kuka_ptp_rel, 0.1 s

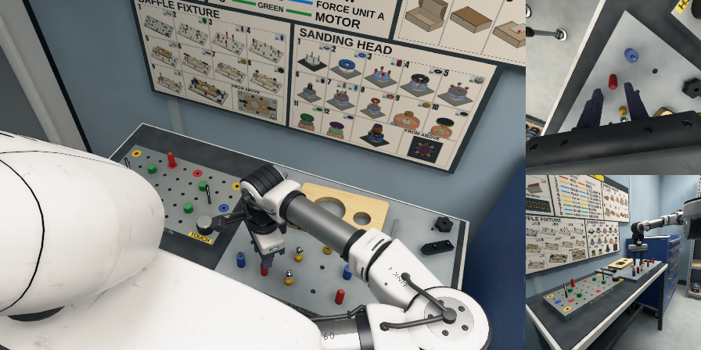R joints 74 102 -90 141 -82 80 -68, 544 -14 98, 0 0 -100, 70 71 0, 34. Torso joints 555. Base. Camera 97 -208 887, 62 27 -74, 39 -92 0

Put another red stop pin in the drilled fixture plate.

PTP_REL {A1 -0.15, A2 -0.19, A3 -0.63, A4 0.03, A5 -0.61, A6 -0.24, A7 0.16}
